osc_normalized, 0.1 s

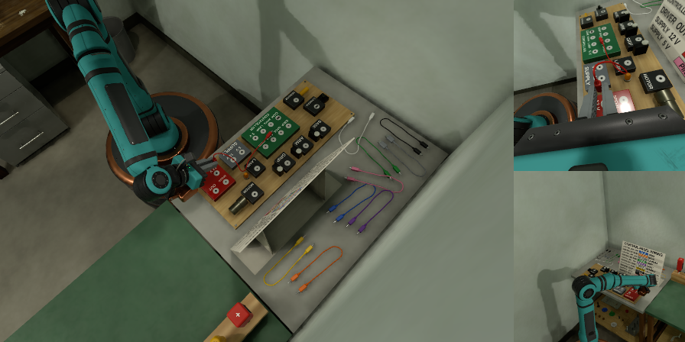R 553 101 106, -16 79 -59, 98 19 0, 11. Camera 1059 23 1019, -39 18 -90, 55 84 -7

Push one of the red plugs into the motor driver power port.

[-0.001, -0.020, -0.043, 0.017, 0.002, -0.001, 1.00]
